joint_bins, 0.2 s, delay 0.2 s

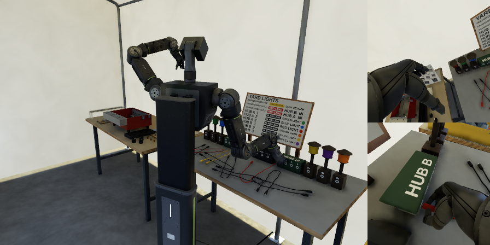R joints 9 11 18 84 -14 -79 112, 477 -445 860, 51 9 -85, -43 -84 -34, 3, tips 11 26 90, 15 46 93, 6 38 53, -8 36 47, -18 35 42. L joints -8 131 34 97 117 -70 29, 478 306 1446, 0 0 -100, -100 0 0, 81, tips 13 10 103, 18 -89 104, 3 -90 105, -11 -90 102, -24 -88 86. Torso joints 870. Base. Camera -1125 -606 1570, 84 46 -28, 48 -88 0

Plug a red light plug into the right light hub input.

128 128 128 129 128 128 128 0 128 128 128 128 128 128 128 128 128 128 128 128 128 128 128 129 128 128 128 128 128 128 255 128 128 128 128 128 128 128 128 128 128 128 128 128 128 128 128 128 128 128
